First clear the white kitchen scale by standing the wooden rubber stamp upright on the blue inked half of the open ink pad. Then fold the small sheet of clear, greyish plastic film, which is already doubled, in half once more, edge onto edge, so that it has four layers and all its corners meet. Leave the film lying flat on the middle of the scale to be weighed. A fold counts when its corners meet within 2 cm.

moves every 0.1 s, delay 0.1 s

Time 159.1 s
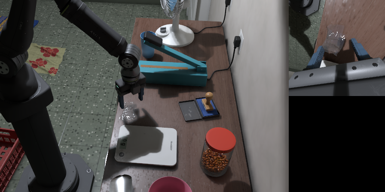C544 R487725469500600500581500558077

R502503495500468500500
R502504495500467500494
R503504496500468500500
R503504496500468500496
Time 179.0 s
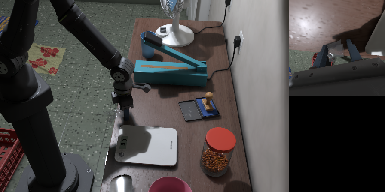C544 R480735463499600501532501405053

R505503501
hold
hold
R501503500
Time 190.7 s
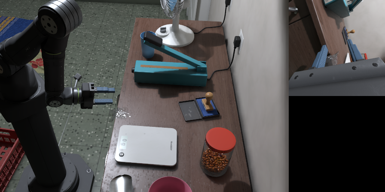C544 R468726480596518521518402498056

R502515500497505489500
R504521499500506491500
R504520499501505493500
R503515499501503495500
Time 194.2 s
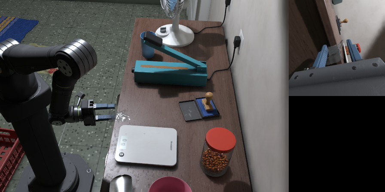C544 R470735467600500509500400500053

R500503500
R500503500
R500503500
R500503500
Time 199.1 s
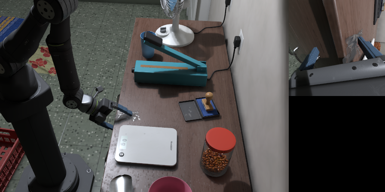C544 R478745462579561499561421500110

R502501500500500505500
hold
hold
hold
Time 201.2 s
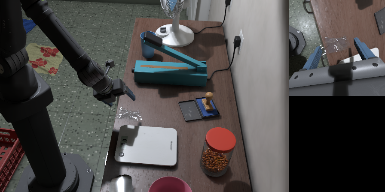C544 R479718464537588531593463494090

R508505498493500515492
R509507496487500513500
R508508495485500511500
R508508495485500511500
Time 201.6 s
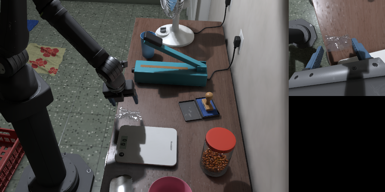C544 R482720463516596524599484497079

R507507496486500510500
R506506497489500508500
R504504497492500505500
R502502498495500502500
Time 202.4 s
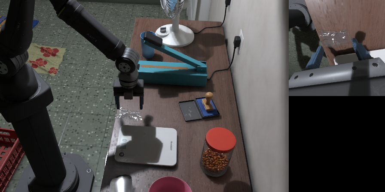C544 R485723461500600500600500499079

R500502500500507500500
R499503500501513500500
R499504500501518500500
R499505500500523500500
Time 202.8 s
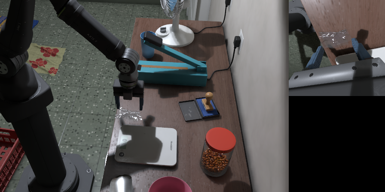C544 R485724461500600500599500489079

R499505500500527500500
R499505499500529500500
R499506499500528500500
R499505499500526500500
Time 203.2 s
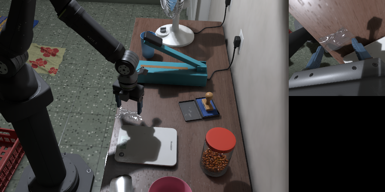C544 R485726461500600500589500454079

R499504500500522500497
R500503500500516500497
R500503500500510500497
R500501500500505500497
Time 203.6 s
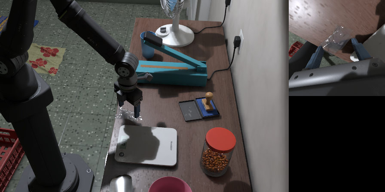C544 R484728461500600500570500429079

R500501500
R500505500
R500511500
R500513500
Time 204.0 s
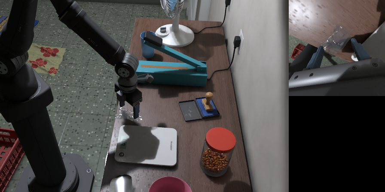C544 R484729461500600500567500426076

R500513500
R500511500
R500509500500500501500
hold
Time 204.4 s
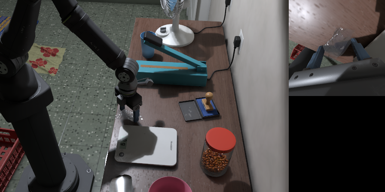C544 R484734461500600500567500426076

R500503500500500500506
hold
R501503501501500500512
R502503502
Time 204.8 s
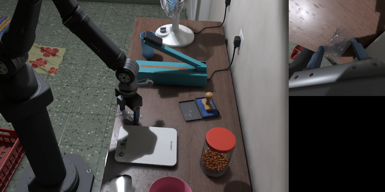C544 R484734461500600500567500426077

R502503502500500500505
R502503502
R502503502500500501506
R502503502
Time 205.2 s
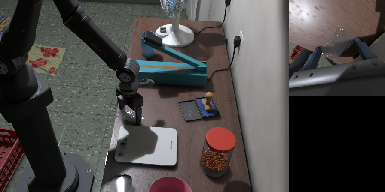C544 R485734461500600500567500426093

R502503502500501500506
R502503502
R502503502501500500505
R502503502
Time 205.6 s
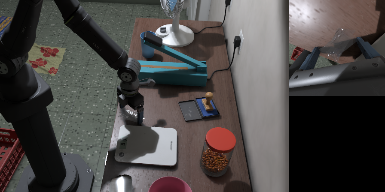C544 R486734462500600500566500425104

R502503502
hold
hold
hold
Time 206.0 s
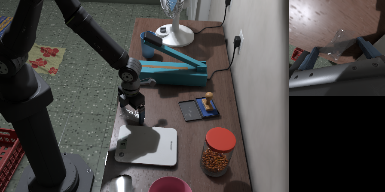C544 R487735462500600500566500425109

R500498501
R500493501500500500496
R500486500
R500482499500498500493
R500486498500489500500
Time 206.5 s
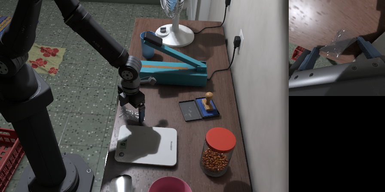C544 R487732463500600500566500425105

R500492498500479500496
R500497498500473500500
R500498499500470500496
R500498499500468500500
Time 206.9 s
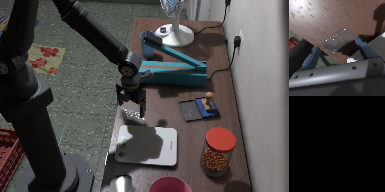C544 R487728462500600500583500444098

R500498498500467500495
R499498498500468500500
R499498498500468500495
R499498498500468500500
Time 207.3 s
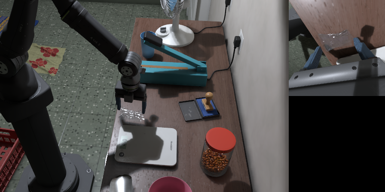C544 R487727461500600500599500486089

R500499498500468500495
R500499498500470500500
R500499498500474500500
R500499499500481500500
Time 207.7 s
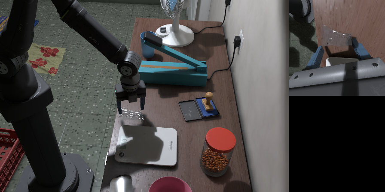C544 R487726460500600500595500531079

R500500499500487500500
hold
R500500500500498500500
hold
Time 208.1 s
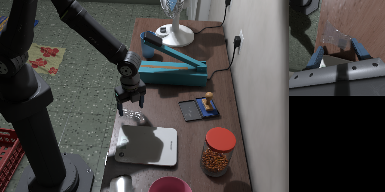C544 R487726460500600500587500550079

hold
R499502500500498500504
R499504500500496500509
R499505500500495500500
R499505501500496500500
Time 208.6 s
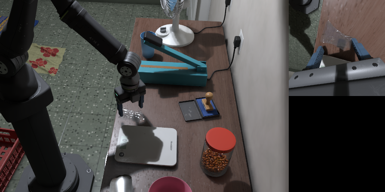C544 R486727460500600500585500552079

hold
R500502500500499500500
R500505500
R500511500
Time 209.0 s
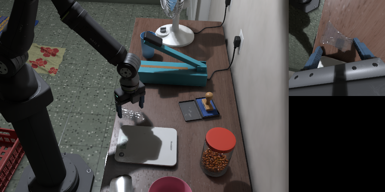C544 R486728460500600500583500556088

R500513500
R500512500
R500511500
R500509500
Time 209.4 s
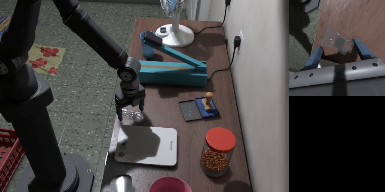C544 R486733460500600500583500556088

R500505500
R499503500500500500504
R500503500
R501503501500500500508
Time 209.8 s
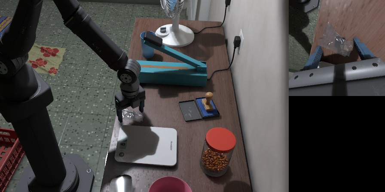C544 R486734460500600500583500556088

hold
R502503501500500500512
R502503501
R502503502500500500504
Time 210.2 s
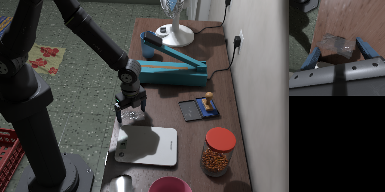C544 R487735461500600500583500556101

hold
R501503502500500500505
R502503502
hold
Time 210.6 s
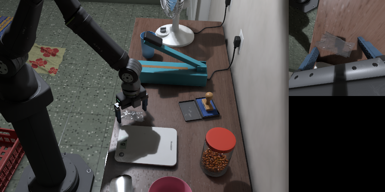C544 R487735461500600500583500556110

R502502501
hold
hold
hold
R501496501
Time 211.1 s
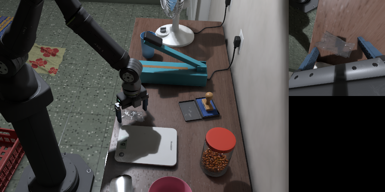C544 R487735461500600500583501556109

R501491501
R500487500500502499500
R499487500500504500500
R499489500500508500500
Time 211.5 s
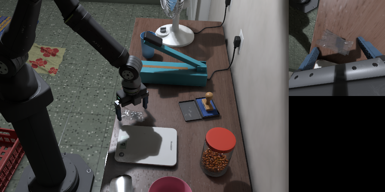C544 R487731461500600500584500554110

R499491500500513500500
R497491500500516500500
R496490500500518500500
R496489500500519500500
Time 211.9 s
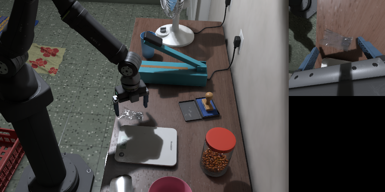C544 R487727461500600500593500538110

R496490500501519500500
R495490500503517499500
R495490500505515497500
R494491501509510495500
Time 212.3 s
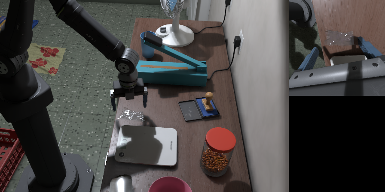C544 R485723461501600502599498512110

R494492503513506492500
R493491503516504490500
R493492503515504490500
R492493502514504489500
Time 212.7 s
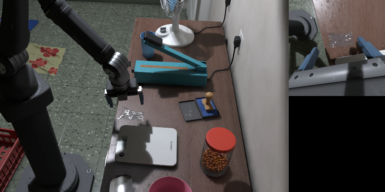C544 R482719462513597520599486502110

R493495502512503488500
R493496501506503485500
R495497500500502483500
R493498500497502481500
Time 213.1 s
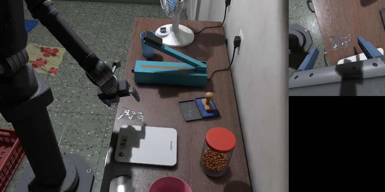C544 R479717463532589531595468494110

R494499499497502481500
R494500499496502482500
R495502499496502482500
R495504500496502482500
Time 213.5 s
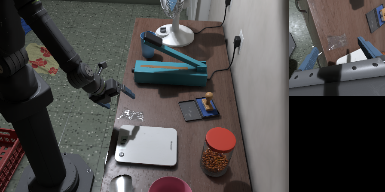C544 R477717463556579526583444494110

R496507499494503483500
R499515498491506487500
R500524497489509492500
R501528498488509495500
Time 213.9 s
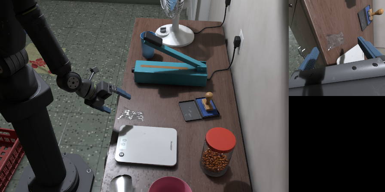C544 R476721462572567516569428495110

R502529498488509496500
R503529497491507497500
R505531497496505497500
R505529498499503498500
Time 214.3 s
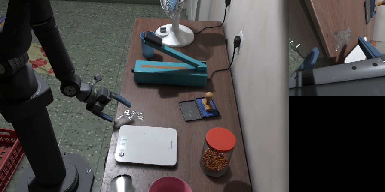C544 R476734462576564498564424498110

R505523499500502499500
R504518499
R503514499
R502511500
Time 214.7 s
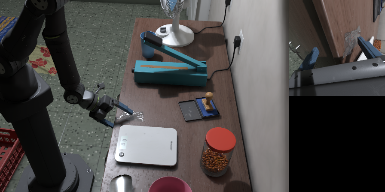C544 R478743461577563496563423497110

R501509500
R500507500
hold
R499503500500501501500
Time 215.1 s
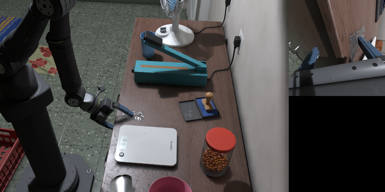C544 R479745461578562496562422497110

hold
hold
hold
hold
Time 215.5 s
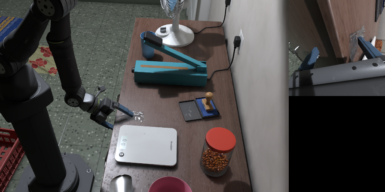C544 R479745461579562496562421497110

R499503500500500502496
hold
R499503501500500501491
R498503501501500500500
R495505501501500500492
R494504501500500499500
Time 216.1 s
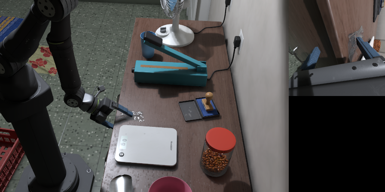C544 R479744461581559496559419497097

R493506501500500498491
R492505501500500497500
R492506502500500498491
R492504502500500498500
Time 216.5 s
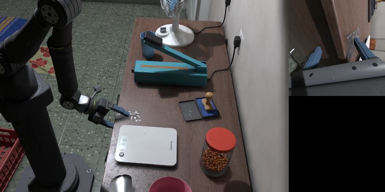C544 R477744461585552495552415498085

R493505502500500499490
R494504501500500499500
R495506501500500499491
R495504501500500499500
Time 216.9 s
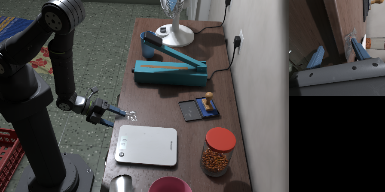C544 R475743461589545495545411498072

R494505501500500500491
R494504501500500500500
R495505501501500500489
R496504502501500500500
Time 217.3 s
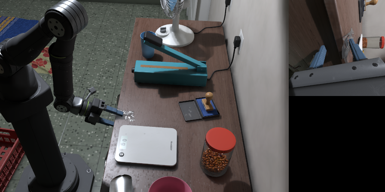C544 R474741461592539495539408498059

R495505502500499501500
R496504501500499502500
R496504501500500502500
R497503501500500501500
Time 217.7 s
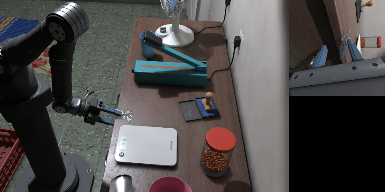C544 R473741462593537495537407498056

R497503501
hold
hold
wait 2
R498501500500500500497
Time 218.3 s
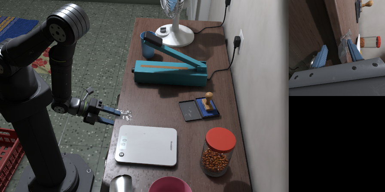C544 R472741462593536495536407499056

R497500500500500499500
R497498501500500499497
R497497501500500499497
R498497501500500498497
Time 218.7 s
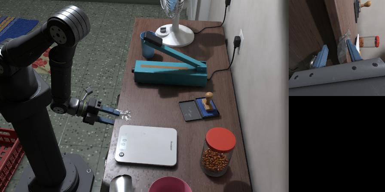C544 R472741462594534495534406499052

R498496500500500497497
R499496500500500497497
R499496500500500498497
R499496500500500498497
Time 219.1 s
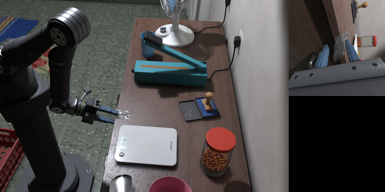C544 R471739462595531495531405499046

R498496500500500498497
R499497500500500498497
R499497501500500499497
R500498500500500499497
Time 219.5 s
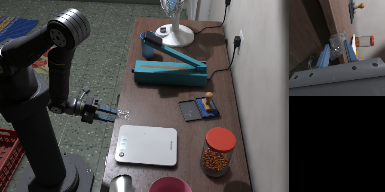C544 R470737462596528495528404499040

R500499500500500500497
R500500500500500500497
R500500500500500500497
R500501500500500500497
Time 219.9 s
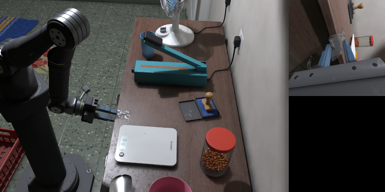C544 R470737462596528495528404499034

R500500500500500500497
R500500500500500500497
R500500500500500500497
R500500500500500500497
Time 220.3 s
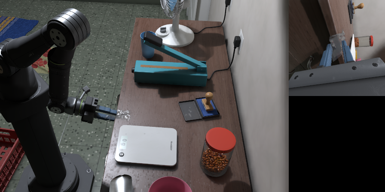C544 R470737462596528495528404499028

R500500500500500500497
R500500500500500500497
R500500500500500500497
R500500500500500500497
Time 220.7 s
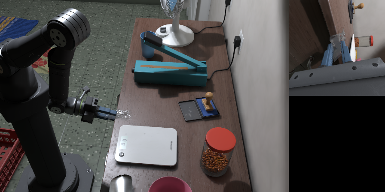C544 R470737462596528495528404499022

R500500500500500500497
R500501500500500500510
R500502500500500502500
R501502500500500503516
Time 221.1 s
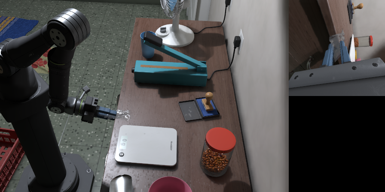C544 R470737462596527495527404499018

R501502500500500504500
R502502500500500504503
R502502500501500504500
R502502500501500504505
